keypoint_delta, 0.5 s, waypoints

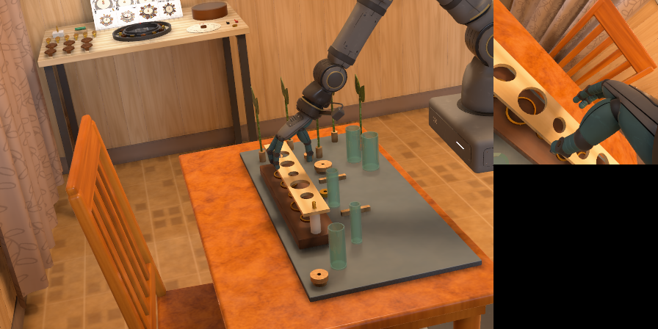R 29 712 1474, 0 100 0, -98 0 -21, 66, tips 12 0 104, 18 79 105, 3 79 105. Base. Camera 845, -5 43 90, 99 11 0

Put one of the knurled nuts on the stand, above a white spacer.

R503497503497500492503500504t500500500i500500500m500500500 B500500500
